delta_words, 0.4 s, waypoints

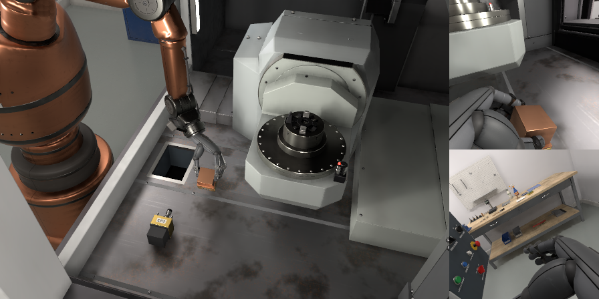R -790 435 609, 69 29 -66, -72 18 -67, 81, tips 13 -10 103, 18 89 104, 3 90 105, -11 90 102. L -55 828 746, -16 76 -63, -97 0 24, 38, tips 12 -20 104, 17 -72 108, 2 -71 105, -11 -74 102. Camera 917, 0 70 71, 100 0 0

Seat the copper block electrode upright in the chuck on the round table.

R left 1 tipaway 0 L right 7 up 9 away 26 tipnear 16 tipleft 4 close 15t502472489i500508500m501514497r501507500
